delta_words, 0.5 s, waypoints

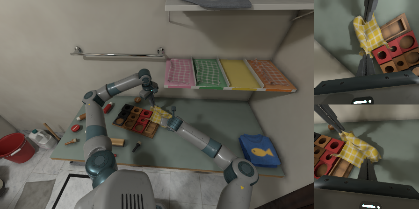R 52 794 619, -10 76 64, 97 21 -9, 2. L -49 733 739, 14 99 8, -68 16 -72, 3. Base. Camera 834, -2 71 71, 100 3 0

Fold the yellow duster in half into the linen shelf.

R down 1 tipleft 1 close 1 L left 6 up 9 near 10 tipaway 1 tipright 1 close 2 B500500500
